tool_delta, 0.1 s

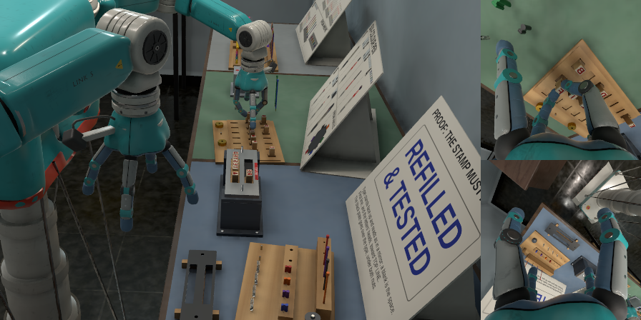R -118 427 659, 0 100 0, 9 0 100, 126, tips 0 -73 123, 72 0 123, 0 72 123, -72 0 123. L 53 634 1391, 0 100 3, 100 0 8, 7, tips 0 10 123, 85 0 118, 0 -11 123, -90 0 114. Base. Camera 678, 2 49 87, 100 -5 0

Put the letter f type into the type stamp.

R500500500 L500501463500500501493t500492495i500500500m500514492r505500503 B500500500
